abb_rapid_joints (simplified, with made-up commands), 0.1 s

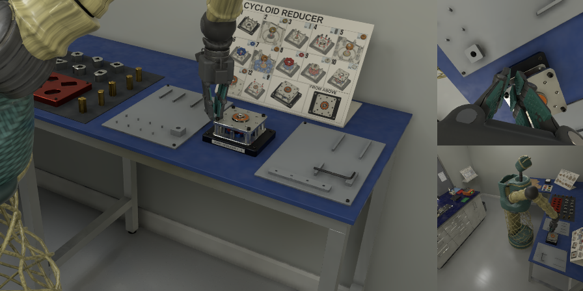R joints 132 23 23 119 -64 -36 -1, 637 -170 75, 0 0 -100, 87 -49 0, 12. Torso joints 705. Base. Camera -329 -1062 722, 64 58 -50, 69 -72 5
MoveAbsJ [131.7,22.6,23.4,118.7,-63.9,-36.1,-1.5], v10, fine, tool0;
g_MoveTo 11.6;
Set_torso [705.1];
Set_base [0.0,0.0,0.0];

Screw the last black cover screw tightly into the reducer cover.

MoveAbsJ [133.1,23.4,21.7,121.1,-65.5,-34.7,-0.6], v100, fine, tool0;
Set_base [0.3,0.0,0.1];
